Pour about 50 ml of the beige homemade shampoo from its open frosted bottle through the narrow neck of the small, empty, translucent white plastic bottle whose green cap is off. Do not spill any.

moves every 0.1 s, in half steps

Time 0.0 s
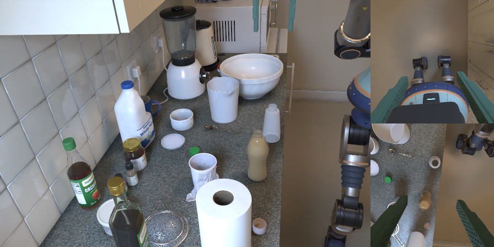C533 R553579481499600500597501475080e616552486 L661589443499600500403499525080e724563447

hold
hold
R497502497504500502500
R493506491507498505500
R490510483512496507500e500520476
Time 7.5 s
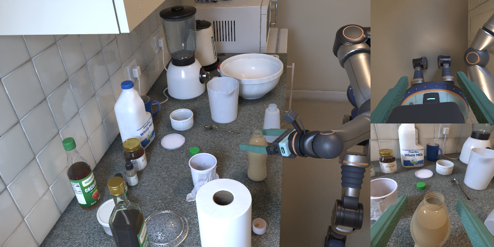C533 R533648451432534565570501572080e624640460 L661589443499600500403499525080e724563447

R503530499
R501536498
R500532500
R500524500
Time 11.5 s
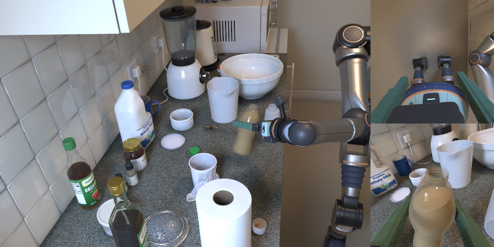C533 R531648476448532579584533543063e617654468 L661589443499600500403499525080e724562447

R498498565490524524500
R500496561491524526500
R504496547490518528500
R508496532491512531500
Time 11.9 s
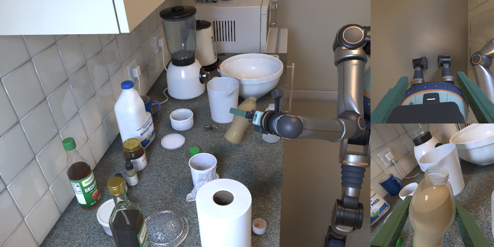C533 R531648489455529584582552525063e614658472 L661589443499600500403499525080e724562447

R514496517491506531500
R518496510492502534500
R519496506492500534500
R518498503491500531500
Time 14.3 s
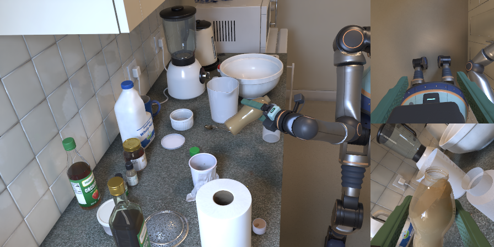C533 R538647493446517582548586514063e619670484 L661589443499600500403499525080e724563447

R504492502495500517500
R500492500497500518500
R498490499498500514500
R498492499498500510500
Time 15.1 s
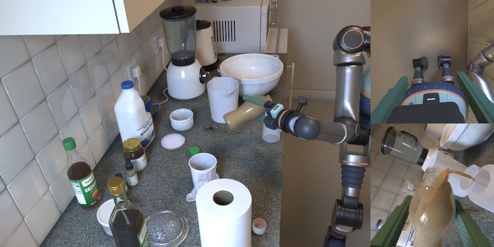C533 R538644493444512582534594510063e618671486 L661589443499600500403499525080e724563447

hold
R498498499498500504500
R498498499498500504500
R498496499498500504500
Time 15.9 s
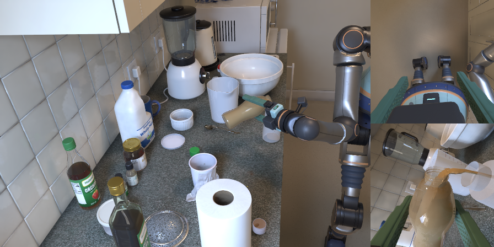C533 R537644493443511582530595508063e618672486 L661589443499600500403499525080e724563447

R503498499500500504500
R502498501
R502498501499500502500
R500498500499500502500
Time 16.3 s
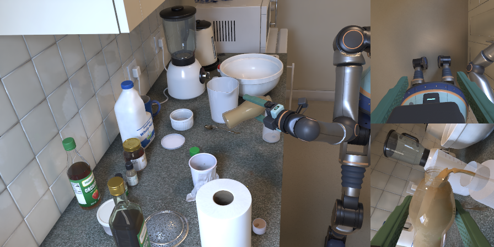C533 R537644493443509582528596508063e618672487 L661589443499600500403499525080e724563447

R500496500498500504500
hold
hold
R500498500499500502500
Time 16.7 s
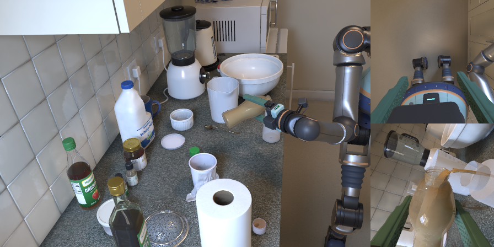C533 R537644493443509582527596508063e618672487 L661589443499600500403499525080e724563447

R500498500498500504500
hold
R500498500
R500498500501500503500
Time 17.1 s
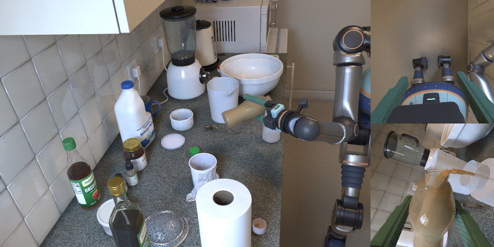C533 R537643493443509581525596507063e618672487 L661589443499600500403499525080e724563447

R500498500500500504500
hold
R501496503
R501496503499500502500
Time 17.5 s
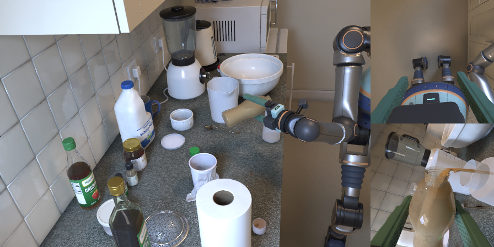C533 R537643493443508581524597507063e618672487 L661589443499600500403499525080e724563447

hold
R500498500499500502500
R500496500498500504500
hold
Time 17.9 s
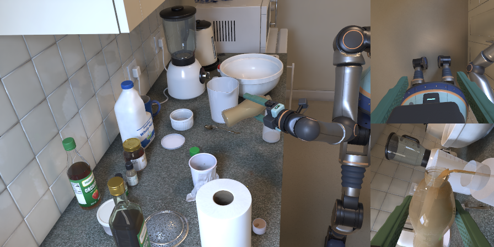C533 R537643493442508581522597507063e617672487 L661589443499600500403499525080e724563447

R500498500
hold
R501498498499500502500
hold
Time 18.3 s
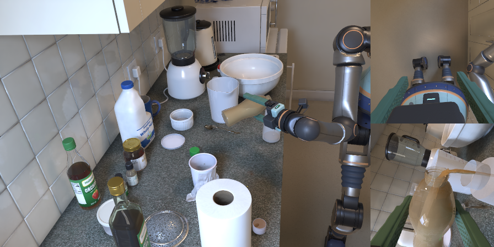C533 R537643493442508581522597506063e617672487 L661589443499600500403499525080e724563447

R500498500
R499498502501500503500
hold
R500498500499500502500
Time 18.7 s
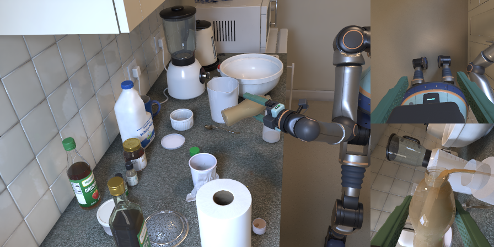C533 R537643493442507581521598507063e617672488 L661589443499600500403499525080e724563447

R498498499
R500498500498500504500
hold
hold
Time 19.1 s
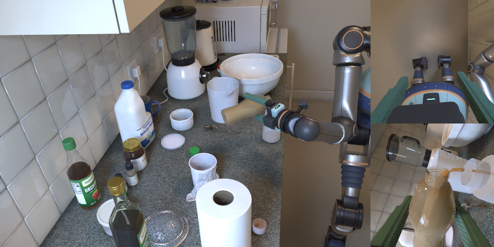C533 R537642493442507581519598506063e617672488 L661589443499600500403499525080e724563447

hold
hold
R500498500499500502500
hold
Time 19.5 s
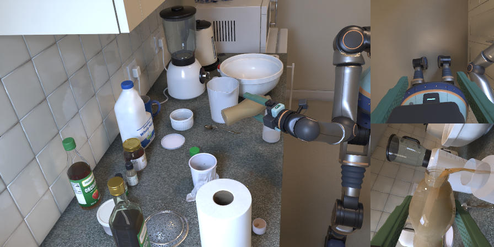C533 R537642493442507581519598506063e617672488 L661589443499600500403499525080e724563447

hold
R502498501499500502500
R500498500
hold
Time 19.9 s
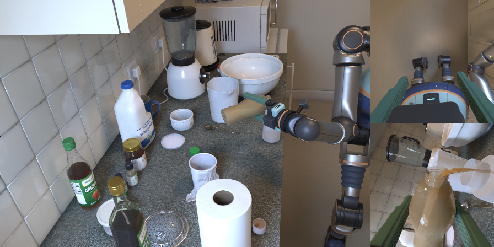C533 R537642493442507581518598505063e617672488 L661589443499600500403499525080e724563447

R501498498501500503500
R503498499
R502498501
R499498502499500502500
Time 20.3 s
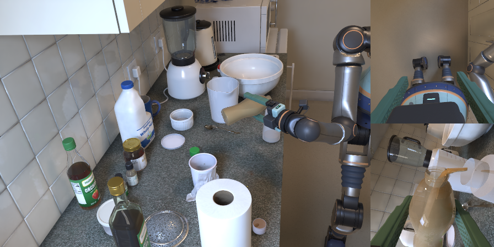C533 R537642493442506581518598506063e617673488 L661589443499600500403499525080e724563447

hold
R500498500
hold
R502500501500500496500
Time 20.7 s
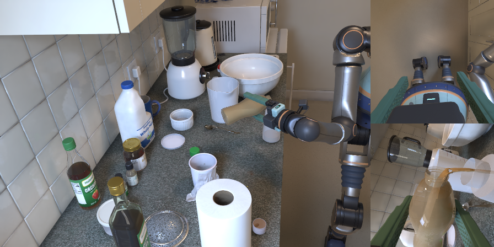C533 R537642493442506581517598505063e617673488 L661589443499600500403499525080e724563447

R506506502503500488500
R506510501506500481500
R506510501508500477500
R504508500505500478500
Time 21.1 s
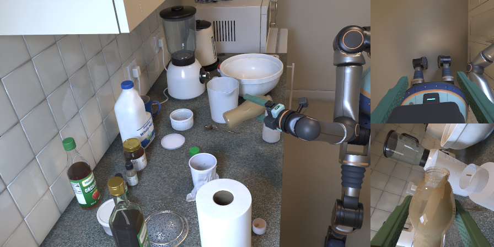C533 R538644493443510582530595509063e619672487 L661589443499600500403499525080e724563447

R502506501504500486500
R502502501503500493500
hold
hold
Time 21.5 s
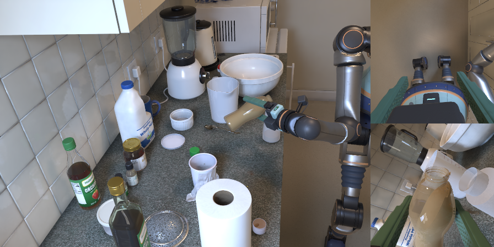C533 R538645493444513582537592511063e619671486 L661589443499600500403499525080e724563447

hold
hold
R500500500500502500500
R497500501500502496500
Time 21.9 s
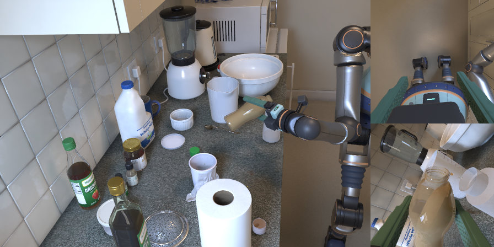C533 R538645493444513582538592511063e619671486 L661589443499600500403499525080e724563447

R494500499502500490500
R490500498505498483500
R486502496507500475500
R485504495509500469500
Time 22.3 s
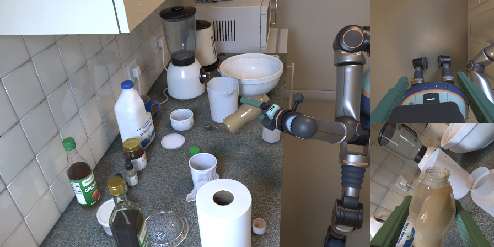C533 R536646493447517583550586514063e617669483 L661589443499600500403499525080e724563447

R483506495510500467500
R483506495508500466500
R483502495509500465500
R483500495509498465500e492466468
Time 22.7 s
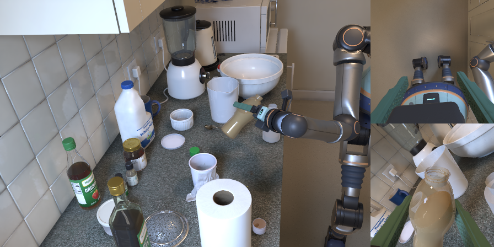C533 R532647492453525584570568519063e613664478 L661589443499600500403499525080e724563447

R485498489511496465500
R491496475510492467500
R495498461510486472500
R499500443509478474500
